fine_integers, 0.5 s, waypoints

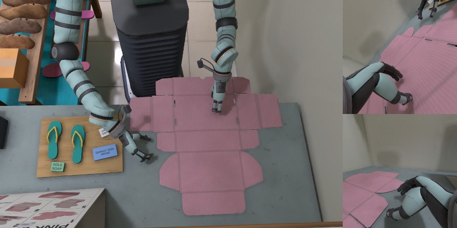R 639 -100 30, 12 76 -64, 99 -4 14, 48, tips 13 9 105, 18 69 105, 3 70 105. L 506 174 26, 2 -1 -100, -99 14 -2, 45, tips 13 -12 105, 18 -69 106, 3 -71 105. Base. Camera 857 -96 981, -33 10 -94, 19 98 4
63888,-10036,2968,-17239,-17645,-9482,4822,1281,897,10453,1754,6938,10514,338,7021,10497,50609,17374,2611,-20549,23677,-297,4510,1293,-1223,10473,1759,-6927,10569,350,-7060,10526,0,0,0

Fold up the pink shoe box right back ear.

63769,-9991,2830,-17238,-17645,-9484,4842,1294,833,10453,1751,6939,10512,335,6967,10493,50493,17354,1090,-20119,23345,-1104,4777,1297,-883,10475,1759,-6963,10567,348,-6917,10527,-6,-2,0
